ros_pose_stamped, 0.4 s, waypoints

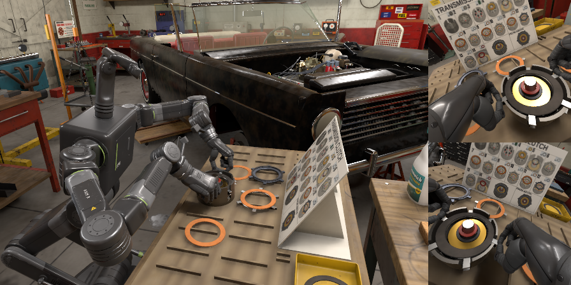R 459 -134 59, 6 33 -94, 98 -18 0, 0, tips 17 40 106, 19 50 107, 6 44 69, -10 41 61, -22 40 55. L 487 23 59, -6 -33 -94, -98 18 0, 0, tips 17 -40 106, 19 -50 107, 7 -44 68, -10 -41 60, -21 -41 55. Base. Camera 588 -1014 642, -11 91 -40, 99 11 -3
right_pose: {position: {x: 0.4586, y: -0.1339, z: 0.0585}, orientation: {x: -0.758, y: -0.629, z: -0.131, w: 0.111}}
right_gripper: {position: 0.0000}
right_thumb: {thumb_x: 0.0168, thumb_y: 0.0398, thumb_z: 0.1061}
right_index: {index_x: 0.0194, index_y: 0.0500, index_z: 0.1074}
right_middle: {middle_x: 0.0061, middle_y: 0.0436, middle_z: 0.0685}
right_ring: {ring_x: -0.0099, ring_y: 0.0410, ring_z: 0.0606}
right_little: {little_x: -0.0215, little_y: 0.0400, little_z: 0.0549}
left_pose: {position: {x: 0.4871, y: 0.0231, z: 0.0585}, orientation: {x: 0.631, y: -0.757, z: 0.107, w: 0.131}}
left_gripper: {position: 0.0000}
left_thumb: {thumb_x: 0.0166, thumb_y: -0.0400, thumb_z: 0.1061}
left_index: {index_x: 0.0194, index_y: -0.0502, index_z: 0.1072}
left_middle: {middle_x: 0.0068, middle_y: -0.0438, middle_z: 0.0683}
left_ring: {ring_x: -0.0096, ring_y: -0.0411, ring_z: 0.0602}
left_little: {little_x: -0.0212, little_y: -0.0405, little_z: 0.0550}
base: {forward: 0.0000, left: 0.0000, turn_left: 0.000}

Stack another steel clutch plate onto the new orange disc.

right_pose: {position: {x: 0.4593, y: -0.1323, z: 0.0682}, orientation: {x: -0.757, y: -0.630, z: -0.139, w: 0.103}}
right_thumb: {thumb_x: 0.0173, thumb_y: 0.0416, thumb_z: 0.1051}
right_index: {index_x: 0.0195, index_y: 0.0489, index_z: 0.1069}
right_middle: {middle_x: 0.0060, middle_y: 0.0436, middle_z: 0.0689}
right_ring: {ring_x: -0.0100, ring_y: 0.0410, ring_z: 0.0609}
right_little: {little_x: -0.0210, little_y: 0.0401, little_z: 0.0556}
left_pose: {position: {x: 0.4867, y: 0.0211, z: 0.0683}, orientation: {x: 0.627, y: -0.760, z: 0.112, w: 0.129}}
left_thumb: {thumb_x: 0.0177, thumb_y: -0.0417, thumb_z: 0.1047}
left_index: {index_x: 0.0204, index_y: -0.0484, index_z: 0.1060}
left_middle: {middle_x: 0.0068, middle_y: -0.0437, middle_z: 0.0690}
left_ring: {ring_x: -0.0105, ring_y: -0.0405, ring_z: 0.0608}
left_little: {little_x: -0.0210, little_y: -0.0405, little_z: 0.0550}
base: {forward: -0.0001, left: -0.0001, turn_left: 0.000}
